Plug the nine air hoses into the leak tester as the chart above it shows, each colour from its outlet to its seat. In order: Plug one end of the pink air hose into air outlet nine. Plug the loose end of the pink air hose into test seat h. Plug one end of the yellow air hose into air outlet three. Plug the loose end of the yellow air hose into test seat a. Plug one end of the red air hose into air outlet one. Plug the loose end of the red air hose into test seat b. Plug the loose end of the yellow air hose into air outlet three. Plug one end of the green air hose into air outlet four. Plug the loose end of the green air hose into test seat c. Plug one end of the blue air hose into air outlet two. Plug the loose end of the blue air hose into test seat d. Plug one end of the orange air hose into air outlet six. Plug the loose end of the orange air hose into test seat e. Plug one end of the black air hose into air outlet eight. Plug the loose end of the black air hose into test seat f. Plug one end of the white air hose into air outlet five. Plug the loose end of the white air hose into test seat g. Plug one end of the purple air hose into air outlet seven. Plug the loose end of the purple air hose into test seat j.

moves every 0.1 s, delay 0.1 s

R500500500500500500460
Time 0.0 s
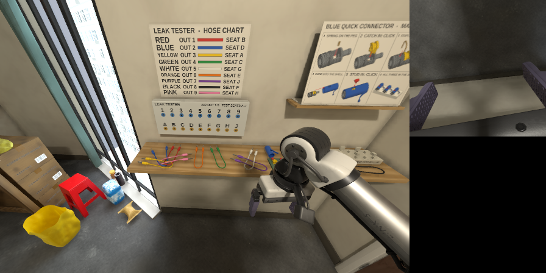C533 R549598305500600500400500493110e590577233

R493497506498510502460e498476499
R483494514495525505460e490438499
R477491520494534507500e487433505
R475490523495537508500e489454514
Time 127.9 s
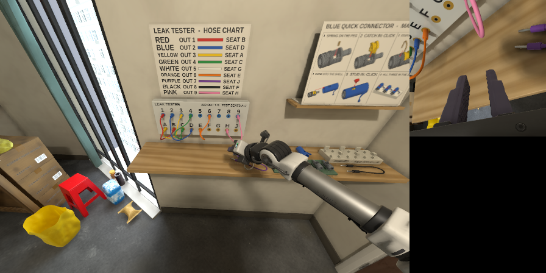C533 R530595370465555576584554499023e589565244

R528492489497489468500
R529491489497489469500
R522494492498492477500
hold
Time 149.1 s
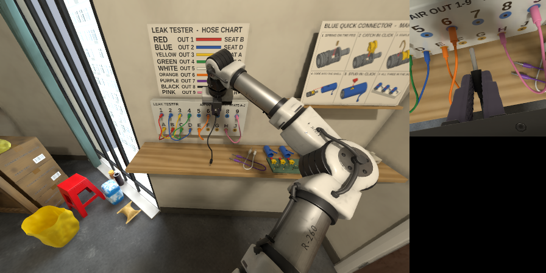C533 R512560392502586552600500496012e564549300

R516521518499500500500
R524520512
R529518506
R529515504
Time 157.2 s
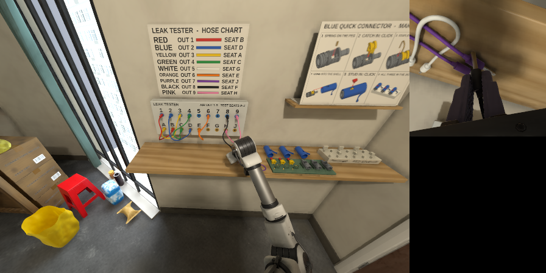C533 R540619386508577563413536467013e564632287

R465493489512492497500
R454489492519488495500
R455487504524484493500e485527481
R460486515527482493500e484526480
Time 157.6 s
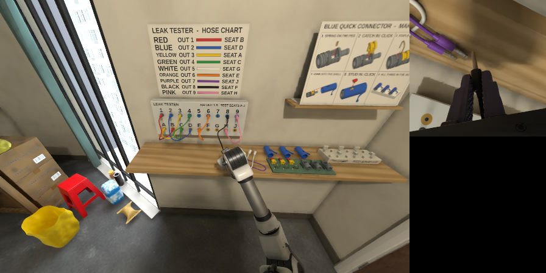C533 R526616383502562578420548464013e561640282

R464484520528482493500e484525481
R469483521528482492500e485521482
R474483520528482492500e489516483
R480482519528481493500e498507485
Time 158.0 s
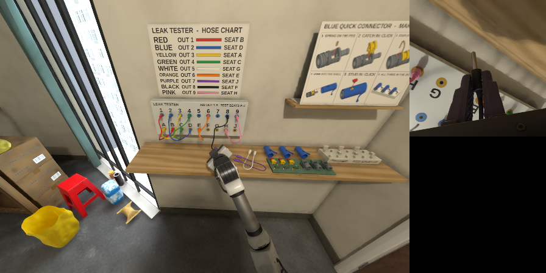C533 R511609391483527595436570469013e554649275

R484482518528481493500e512494490
R490482515526484493500e526480495
R495485512522486494500e535468500
R497486510519487495500e542452505
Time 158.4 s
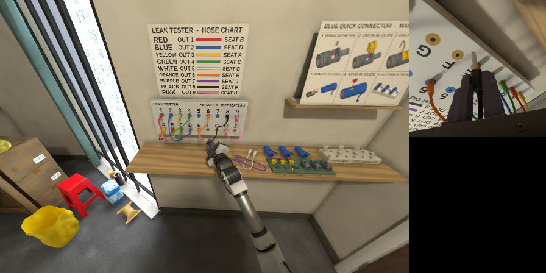C533 R504601398460492591450586486013e558647271

R498488514517489496500
R499490520515491496500
R500492517511493497500
R501495507
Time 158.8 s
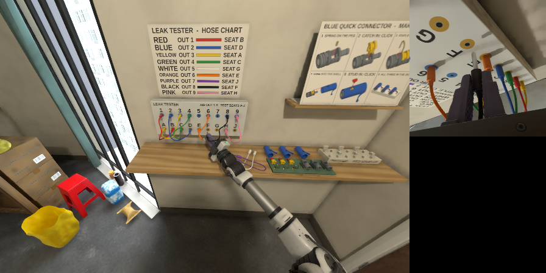C533 R503596405445474579457590500013e576621277

hold
hold
hold
hold
hold
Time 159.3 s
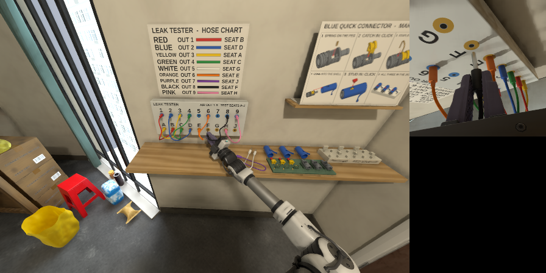C533 R503596406444473578457590501013e578613280

R499500502500504500500
R500500503499506500500
R501500505498504500500
R501499507
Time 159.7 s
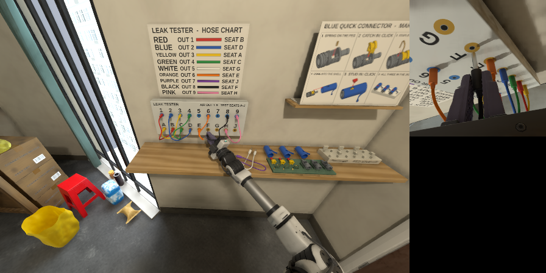C533 R503596407448473581457590502013e575622279

R501499510
R501499513
R501499516
R500499517
